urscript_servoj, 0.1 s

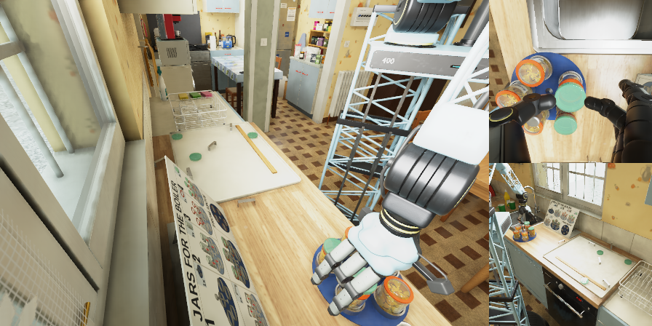R joints -10 65 -17 89 31 30 22, 777 -19 120, 0 0 -100, 69 -72 0, 47, tips 0 -37 160, 30 95 176, 0 34 162, -30 95 176. Torso joints 875. Camera 1113 -154 589, -75 -34 -57, -43 90 2
servoj([-0.1748, 1.1390, -0.2891, 1.5514, 0.5386, 0.5313, 0.3814])
rq_move(176)
set_thumb([0.000, -0.037, 0.160])
set_index([0.030, 0.095, 0.176])
set_middle([0.000, 0.034, 0.162])
set_ring([-0.030, 0.095, 0.176])
set_torso([0.875])

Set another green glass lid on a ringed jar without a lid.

servoj([-0.1669, 1.1594, -0.2815, 1.5416, 0.5415, 0.5191, 0.3767])
rq_move(202)
set_thumb([0.000, -0.032, 0.158])
set_index([0.030, 0.096, 0.175])
set_middle([0.000, 0.028, 0.160])
set_ring([-0.030, 0.096, 0.175])
